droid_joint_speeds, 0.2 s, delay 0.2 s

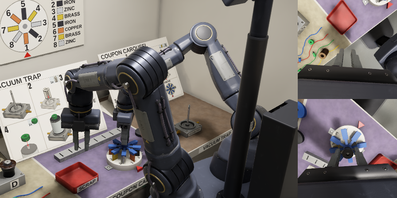R joints -11 51 36 96 -49 65 -148, 415 42 98, 0 0 -100, -63 78 0, 39. L joints 4 0 1 115 -22 66 -38, 346 286 202, 0 0 -100, -71 -71 0, 20. Torso joints 505. Base. Camera -566 938 930, 62 -64 -45, -70 -71 5

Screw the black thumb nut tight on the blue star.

[0.00, 0.00, 0.00, 0.00, 0.00, 0.00, 0.00, 1.00, 0.00, 0.00, 0.00, 0.00, 0.00, 0.00, 0.00, 0.82, 0.000, 0.000, 0.000, 0.00]
